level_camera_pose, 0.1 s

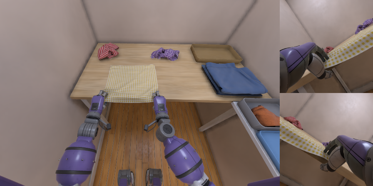R 94 525 325, 0 72 70, 0 -70 72, 40, tips 15 21 125, 24 76 126, 7 76 126, -10 40 66. L -214 525 330, 0 72 70, 0 70 -72, 40, tips 15 -21 124, 24 -76 126, 6 -77 126, -10 -40 66. Base. Head 0 54. Camera 1317, 0 81 58, 100 0 0
R524631331500572570500430572040t500500500i500500500m500500500r500500500 L446631332500572570500570428040t500500500i500500500m500500500r500500500 B500500500 E500500

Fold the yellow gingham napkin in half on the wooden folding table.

R524631331500572569499431572034t500502500i500494500m500499500r500500501 L446631333500572569500569428035t500499500i500505500m500501499r500500499
